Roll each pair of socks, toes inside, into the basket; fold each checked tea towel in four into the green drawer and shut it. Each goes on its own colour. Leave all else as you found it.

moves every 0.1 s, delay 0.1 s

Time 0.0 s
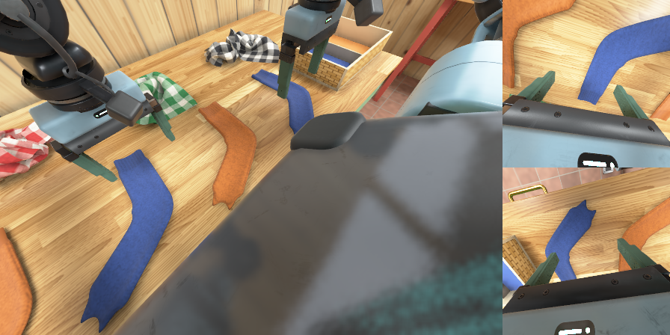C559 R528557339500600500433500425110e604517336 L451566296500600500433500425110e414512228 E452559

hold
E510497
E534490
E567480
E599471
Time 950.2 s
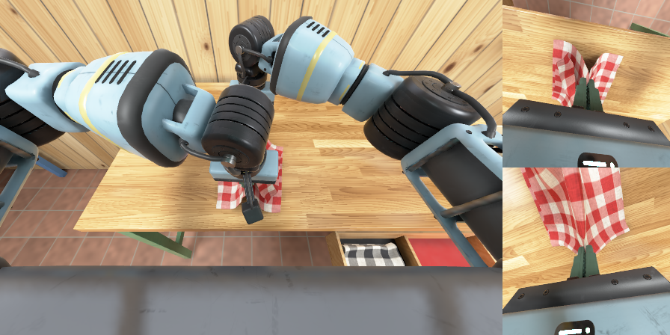C555 R503586349500600501400500508002e563541302 L500585300502598522400500507003e423532300 E500555

R498479498 L500480497497498500500
R498480497501498500500 L500479497497499500500
R497480497 L500480497497498500500
R497480497500498500500 L501480497497498500500
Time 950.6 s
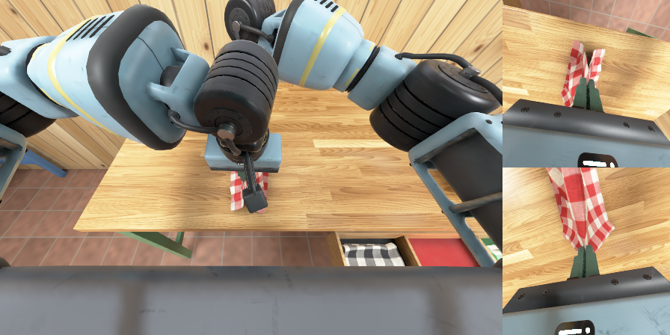C555 R502577348500600503400500505002e563536301 L500576299501598518400500505003e423527299 E500555

R497480496500498500500 L501480497498498501500
R497480496501498500500 L500480497498498501500
R497479496501498500500 L501479496497498500500
R497481497e498483498 L501480496497498500500
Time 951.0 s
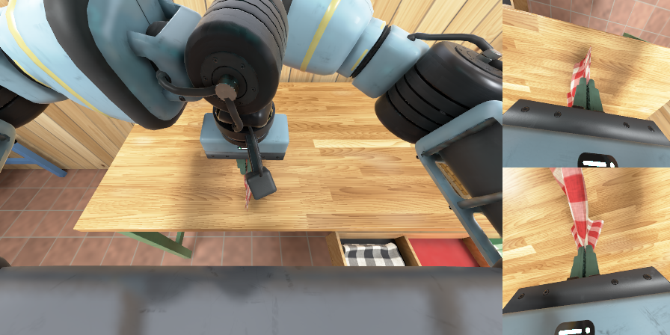C555 R501568346500600503400500502002e562531301 L500568297500599515400499502003e424523299 E500555

R498488498500499500500e498485498 L501488498e501491498
hold
L500500500
hold
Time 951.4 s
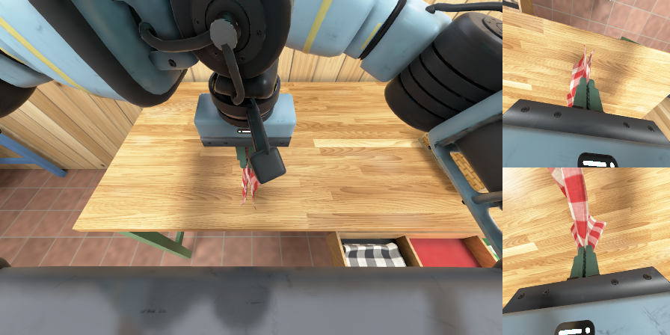C555 R500562345500600504400500501002e561525300 L500561296500599512400500500003e425519298 E500555

hold
R500500500
hold
hold
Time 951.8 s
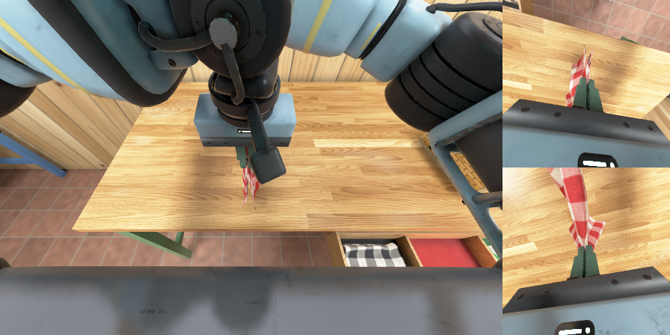C555 R500562345500600504400500501002e561525300 L500561296500599512400500500003e425519298 E500555

hold
hold
hold
hold
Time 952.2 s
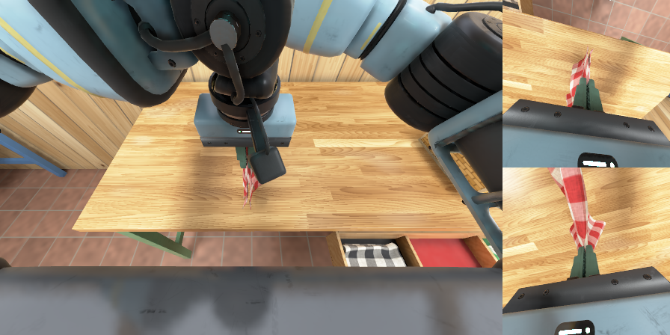C555 R500562345500600504400500501002e561525300 L500561296500599512400500500003e425519298 E500555

B496499500
B486496500
B472491500
B459487499
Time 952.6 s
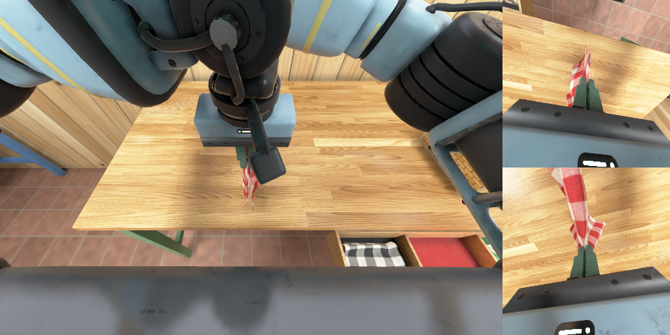C555 R500562345500600503400500501002e561525299 L500562296500599512400500500003e425519296 E500555

B449484499
R501498498501500500500 B444483500
R500500500 B443483500
B447484499
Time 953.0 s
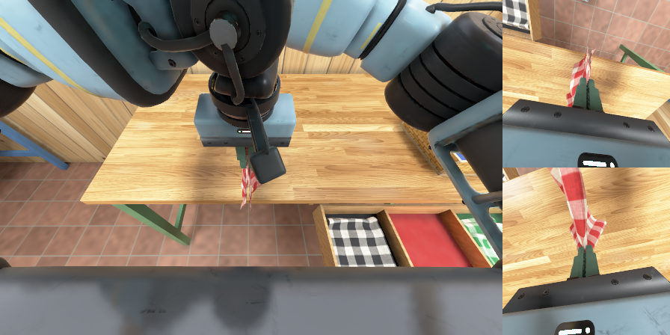C555 R500562345500600504400500501002e561525300 L500561296500599512400500500003e425519298 E500555

B453486499
B463489500
B475492500
B490496500
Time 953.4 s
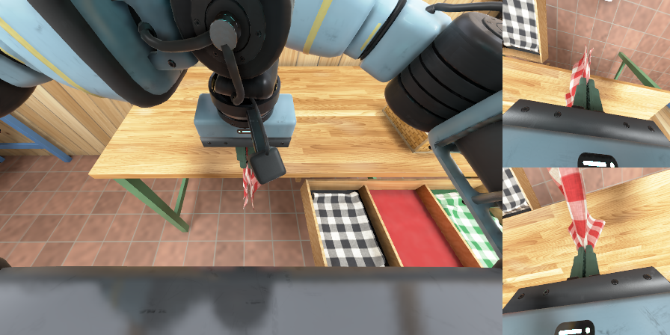C554 R499562345500600504400500501002e561526301 L500561296499599513400499500003e424519298 E500555

hold
B501498500
B500494500
B498491500
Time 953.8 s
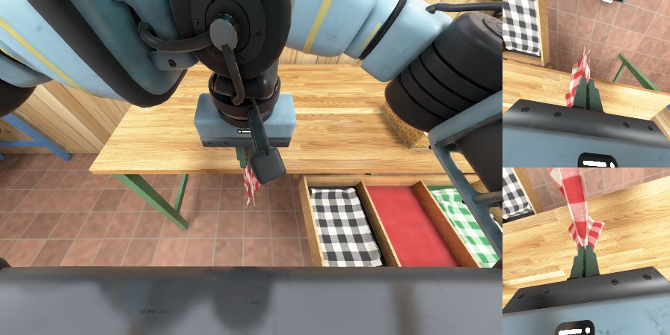C555 R500562345500600504400500501002e561525299 L500562296500599512400500500003e425519297 E500555

B497489500
B496487500
B497484500
B496482500
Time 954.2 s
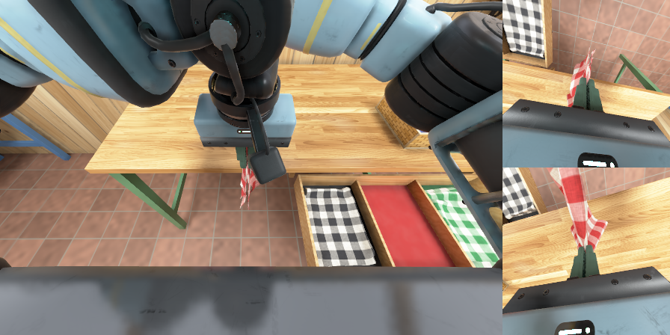C555 R500562345500600504400500501002e561525300 L500561296500599512400500500003e425519297 E500555

B496480500
B496478500
B495476500
B495474500
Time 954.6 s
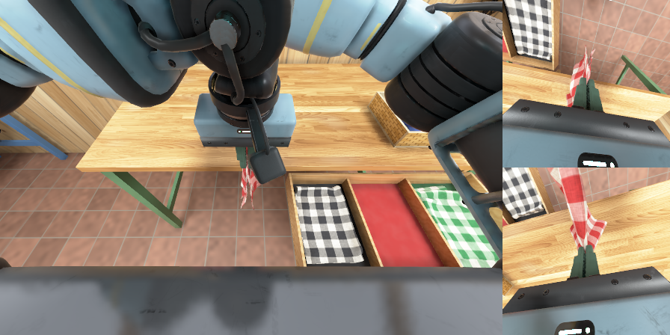C555 R500562345500600504400500501002e561525300 L500561296500599512400500500003e425519298 E500555

B495472500
B494470500
R500500500 B494468500
B494467500
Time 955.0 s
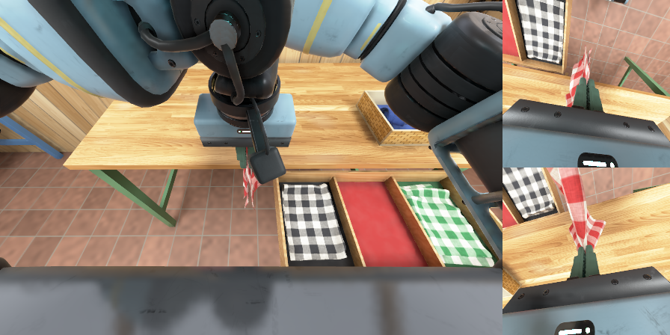C555 R500562345500600504400500501002e561525300 L500561296500599512400500500003e425519297 E500555

B493466500
B493465500
B493463500
B493462500
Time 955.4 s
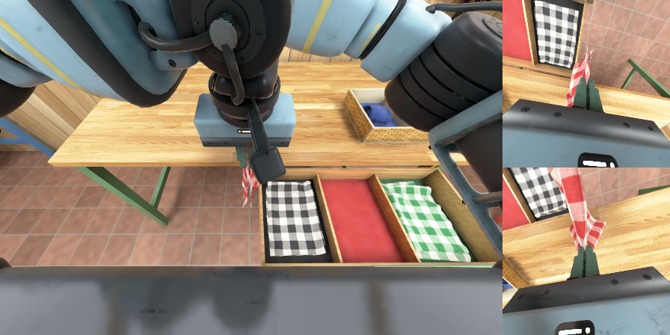C555 R500562345500600504400500501002e561525300 L500561296500599512400500500003e425519298 E500555

B492462500
B492461500
B492461500
B493460500
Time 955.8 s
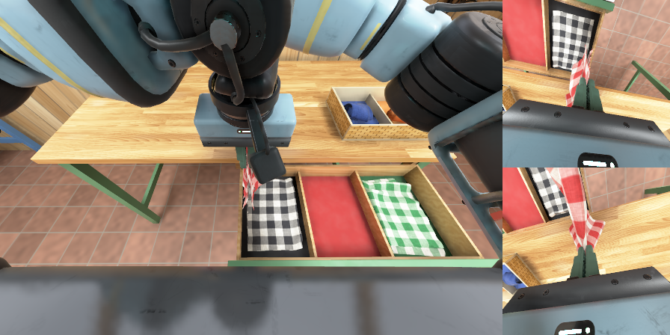C555 R500562345500600504400500501002e561525300 L500561296500599512400500500003e425519298 E500555

B493460500
B492460500
B492460500
B492460500
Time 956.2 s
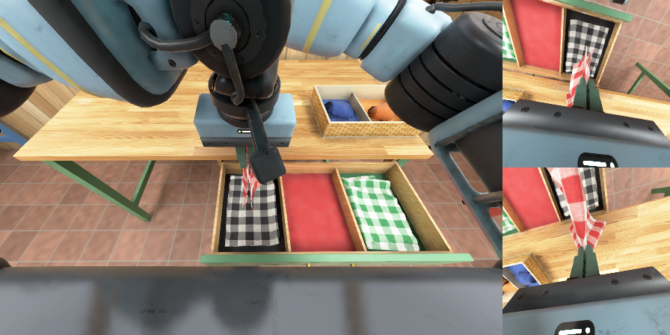C555 R499562345500600504400500501002e561525300 L500561296500599512400500500003e424519297 E500555

B493461500
B493461500
B493462500
B493463500
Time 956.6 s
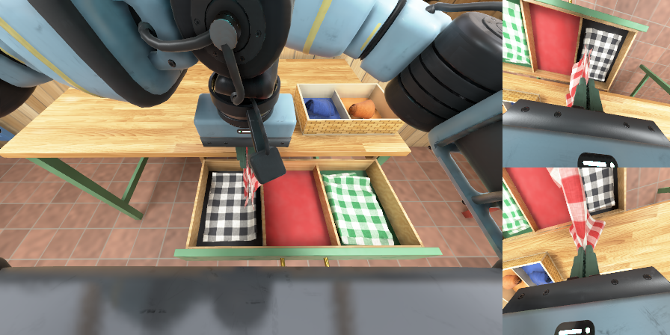C555 R500562345500600504400500501002e561525300 L500561296500599512400500500003e425519298 E500555

B493465500
B493466500
B493467500
B494468500
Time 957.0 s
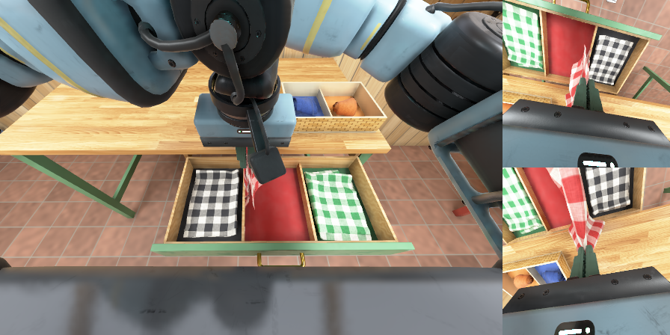C555 R500562345500600504400500501002e561525300 L500561296500599512400500500003e425519298 E500555

B494469500
B494471500
B495473500
B496476500
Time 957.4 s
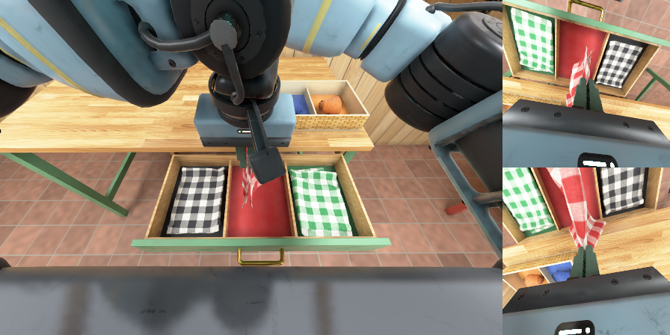C555 R499562345500600504400500501002e561525300 L500561296500599512400499500003e424519297 E500555

B496478500
B496479500
B496481500
B497484500
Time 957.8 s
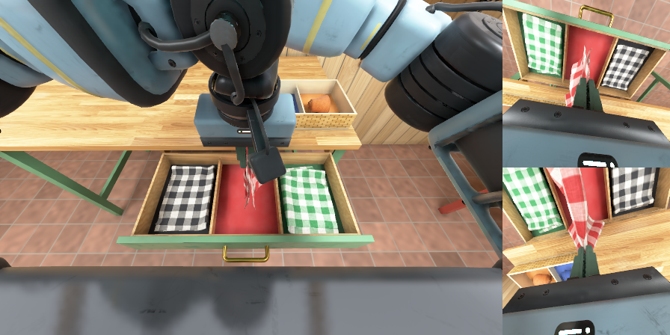C555 R500562345500600504400500501002e561525300 L500561296500599512400500500003e425519298 E500555

B497487500
B498489500
B498491500
B499493500
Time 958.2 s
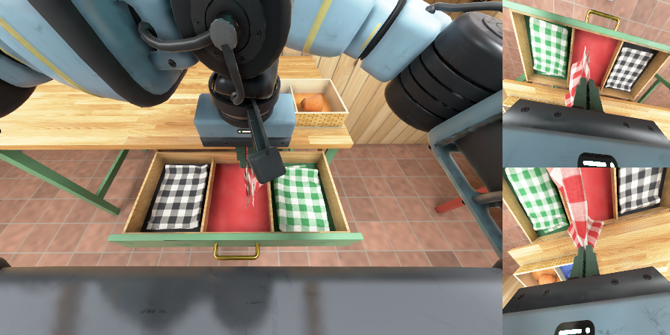C555 R500562345500600504400500501002e561525300 L500561296500599512400500500003e425519298 E500555

B499496500
hold
hold
hold
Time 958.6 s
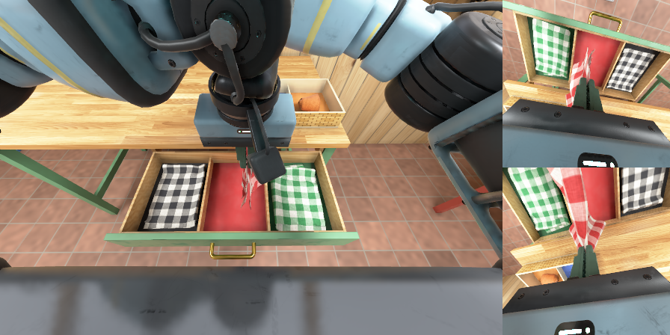C555 R499562345500600504400500501002e561525300 L500561296499599512400499500003e424519298 E500555

hold
hold
hold
hold
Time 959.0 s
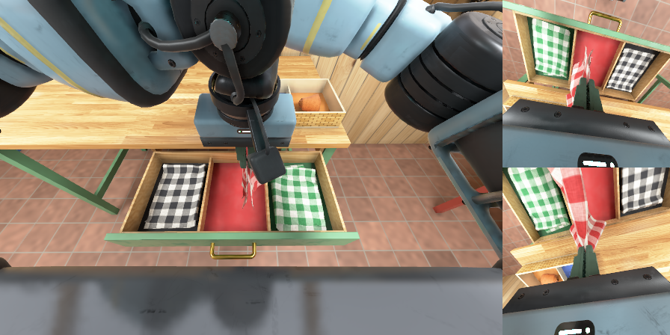C555 R500562345500600504400500501002e561525300 L500561296500599512400500500003e425519298 E500555

hold
hold
hold
hold
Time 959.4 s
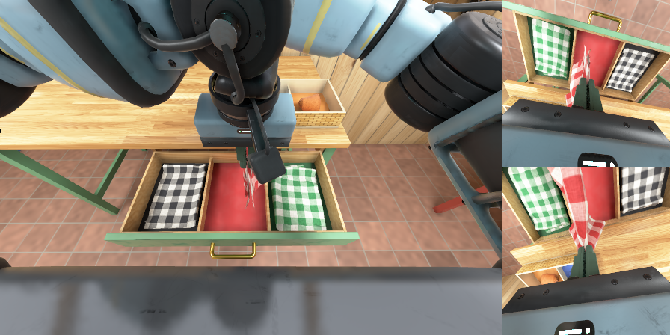C555 R500562345500600504400500501002e561525300 L500561296500599512400500500003e425519298 E500555

hold
hold
hold
hold
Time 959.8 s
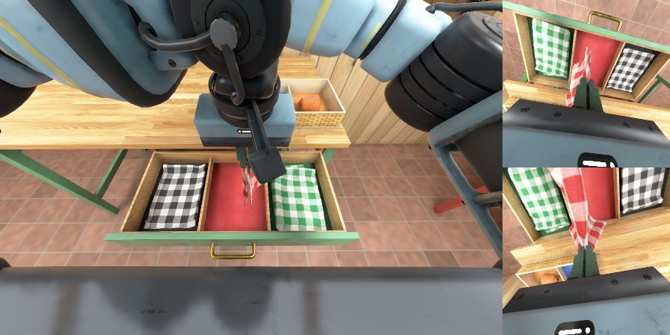C555 R500562345500600504400500501002e561525300 L500561296500599512400500500003e425519298 E500555

hold
hold
hold
R509505499 L510506499
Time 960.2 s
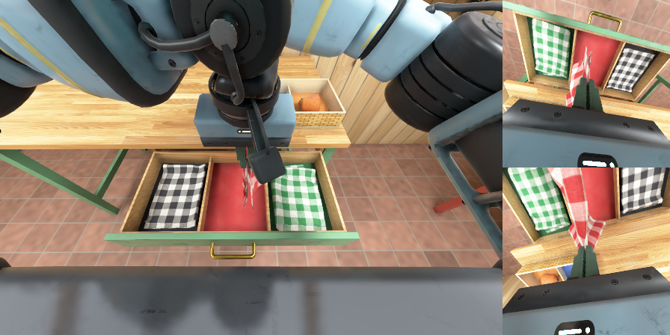C555 R500562345500600504400500501002e561525300 L500561296500599512400500500003e425519298 E500555

R519511498 L520511498
R524514499 L525514498
R523513499 L524513498
R522512498499499500500 L522512498
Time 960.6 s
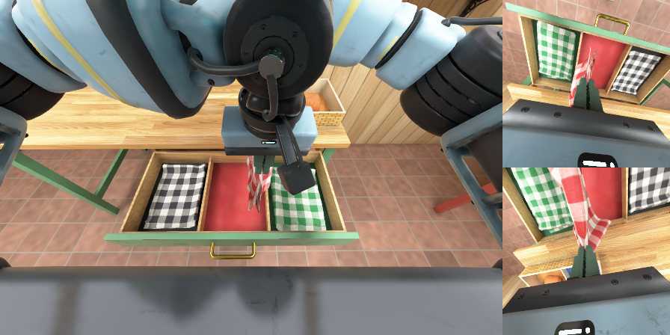C555 R507566345500600504400500501002e568528301 L508566295499599512400499500003e431520299 E500555

R523512498 L522511499
R524512498 L523512498
R524513499 L522513498
R524513500 L522513498
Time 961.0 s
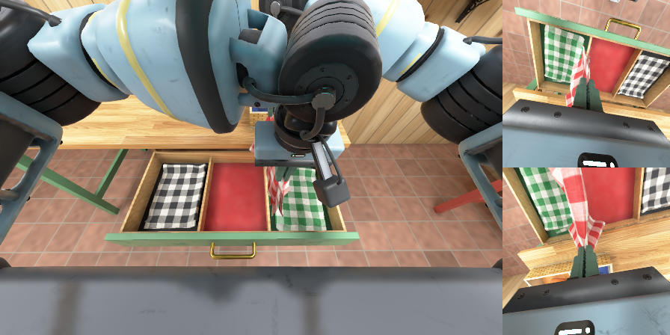C555 R517572344500600504400500500002e579532300 L518571294499599512400499500003e441523300 E500555

R523514500 L522514498
R521514499 L521515498
R519515499500499500500 L520516499500499499500
R515517499 L515518500
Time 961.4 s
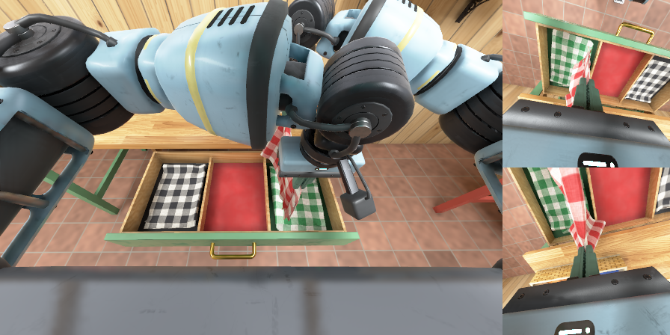C555 R527578343500600504400500500002e588536298 L528578294499599512400499500003e451526300 E500555

R511520499 L511522500
R508523500 L507524500
R507526501 L503525499
R502524501 L500523500
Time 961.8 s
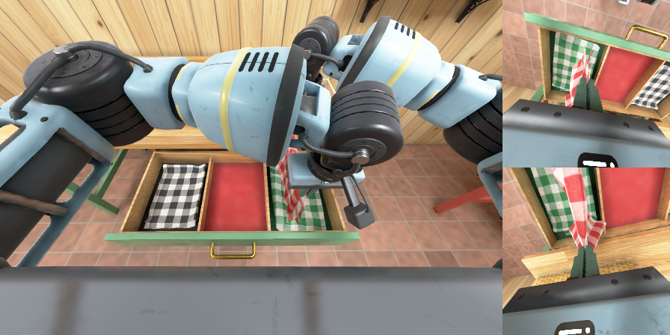C555 R532587343500600503400500499002e593540297 L532587294500599512400500499003e456531299 E500555

R497520499 L496520499
R490514499 L490514499
R484510500 L484509499
R478506500 L479505500
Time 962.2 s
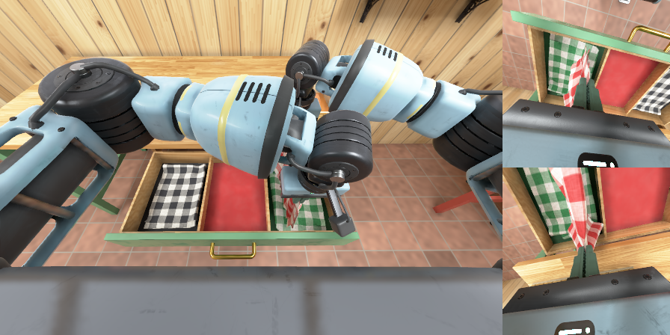C555 R529595343500600503400500499002e593545297 L529595293500599512400500499003e454535300 E500555

R474504499 L476504500
R473504498 L475504500e477498502
R474505498501500500500 L476505500
R475506499 L476507500
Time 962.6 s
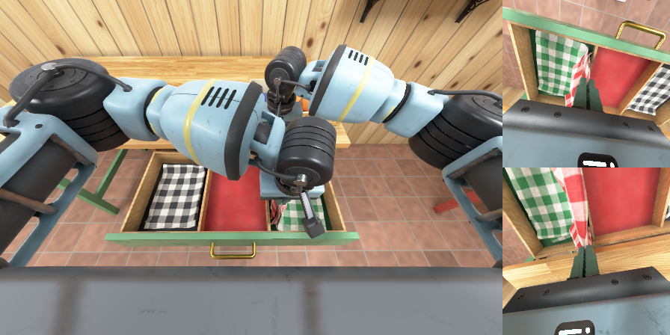C555 R519598343500600503400500499002e584546299 L519597293500599512400500499003e445536301 E500555

R475507500 L475509499
R476510499501500500500 L475510498
R477512498502500500500 L476511497
R478513499503500501500 L477512497
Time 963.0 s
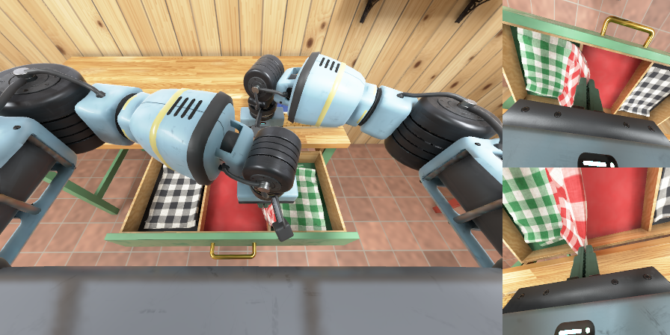C555 R508602342500600505400500499002e575548300 L508601293500599512400500499003e434538301 E500555

R478514500503500501500 L478513498
R479516500503500500500 L479515500
R479516500503500500500 L480517500
R481517499503500500500 L481519500
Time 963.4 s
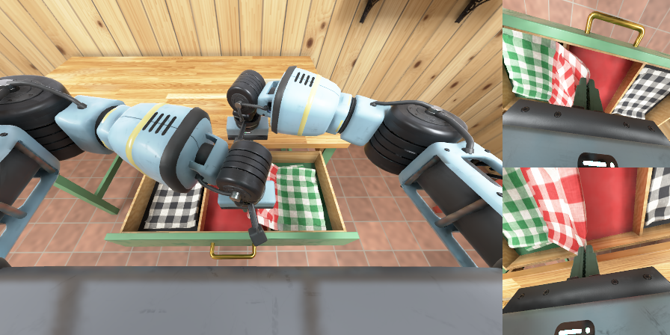C555 R499608342500600509400500500002e567551301 L499608292500599512400500499003e425541300 E500555

R482519499503500500500 L482520501
R483520499503499500500 L482519501
R483519500504499500500 L482518501
R483519499504500501500 L483518500
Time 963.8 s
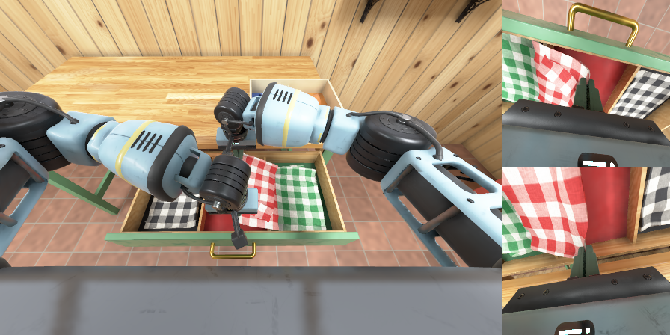C555 R491616342500599513400500499002e560554300 L491616293500599512400500499003e417545298 E500555

R483520499503500501500 L483519499
R483519500503500500500 L484520499e487507495
R484518500504500500500 L483520499
R483519499 L482520499
